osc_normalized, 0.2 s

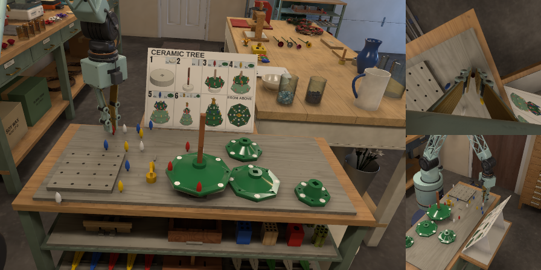R 669 -102 53, 0 0 -100, 84 -53 0, 13. Camera -282 -390 613, 85 -3 -52, 0 -100 6

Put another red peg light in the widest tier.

[-0.005, -0.018, 0.100, 0.000, 0.000, -0.007, 0.90]
